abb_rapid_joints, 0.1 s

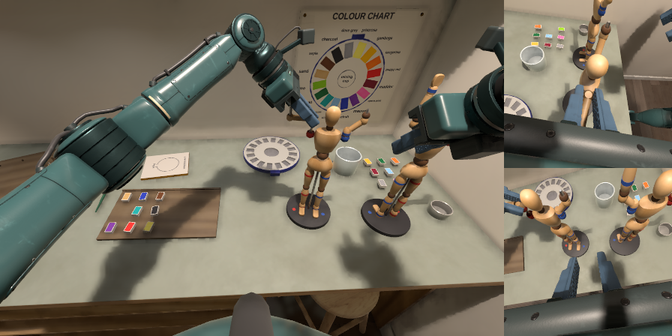R joints 92 72 -63 135 80 -92 58, 409 -258 334, 58 4 -82, 6 -100 0, 28. L joints 82 -2 -55 52 95 -82 -48, 548 -130 308, -10 -70 -71, -99 14 0, 15. Torso joints 411. Base. Head 0 41. Camera 113 0 547, 75 0 -66, 0 -100 0
T_ROB_R: MoveAbsJ [91.7,71.7,-63.2,135.3,80.1,-91.6,58.4], vmax, fine, tool0;
T_ROB_R: g_MoveTo 28.1;
T_ROB_L: MoveAbsJ [82.1,-1.7,-55.0,51.9,94.9,-82.2,-48.3], vmax, fine, tool0;
T_ROB_L: g_MoveTo 14.9;
Set_torso [411.1];
Set_base [0.0,0.0,0.0];
Set_head [-0.1,41.2];

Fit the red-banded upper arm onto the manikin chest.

T_ROB_L: MoveAbsJ [81.9,-1.6,-55.0,52.2,94.8,-82.1,-48.2], vmax, fine, tool0;
T_ROB_L: g_MoveTo 0.0;
Set_base [0.0,0.1,0.0];
